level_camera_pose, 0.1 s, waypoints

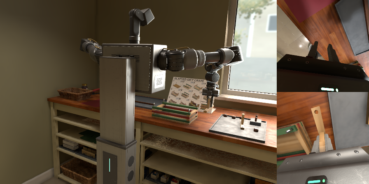R 530 384 1527, 1 100 0, 85 0 -53, 14. L -208 304 1887, 0 100 0, 98 0 22, 33. Base. Camera 515, 1 19 98, 100 -3 0
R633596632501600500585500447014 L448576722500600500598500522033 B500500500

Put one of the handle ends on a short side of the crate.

R609589638500600500586500448000 L448576722500600500598500521033 B500500501
